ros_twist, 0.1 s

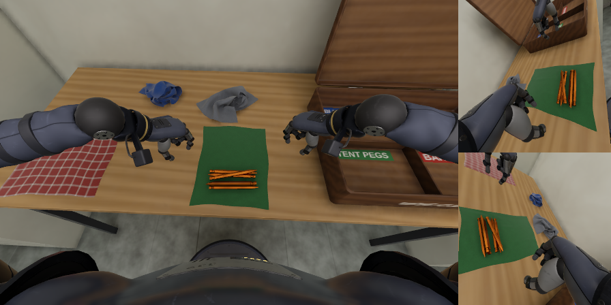R 423 -189 177, 1 -1 -100, 75 66 0, 23, tips 15 19 125, 15 71 126, 6 44 74, -10 40 66, -21 39 59. L 402 138 177, 0 0 -100, -64 77 0, 26, tips 15 -17 125, 15 -73 126, 6 -43 74, -10 -40 66, -22 -39 59. Base. Head 0 58. Camera 119 0 621, 53 0 -85, 0 -100 0

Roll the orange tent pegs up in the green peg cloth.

right_twist: {linear: {x: -0.082, y: 0.090, z: -0.082}, angular: {x: 0.08, y: 0.00, z: 0.57}}
right_gripper: {position: 0.020}
right_thumb: {thumb_x: 0.007, thumb_y: 0.077, thumb_z: -0.010}
right_index: {index_x: 0.011, index_y: -0.077, index_z: -0.010}
right_middle: {middle_x: 0.000, middle_y: 0.000, middle_z: -0.021}
right_ring: {ring_x: 0.000, ring_y: 0.000, ring_z: 0.000}
right_little: {little_x: -0.003, little_y: 0.000, little_z: -0.010}
left_twist: {linear: {x: -0.067, y: -0.036, z: -0.081}, angular: {x: 0.00, y: -0.01, z: -0.64}}
left_gripper: {position: 0.023}
left_thumb: {thumb_x: 0.000, thumb_y: 0.067, thumb_z: -0.010}
left_index: {index_x: 0.000, index_y: 0.000, index_z: 0.000}
left_middle: {middle_x: 0.000, middle_y: 0.000, middle_z: 0.000}
left_ring: {ring_x: 0.000, ring_y: 0.000, ring_z: 0.000}
left_little: {little_x: 0.000, little_y: 0.000, little_z: 0.000}
cmd_vel: {linear: {x: 0.000, y: 0.000}, angular: {z: 0.00}}
head: {pan: 0.00, tilt: 0.00}
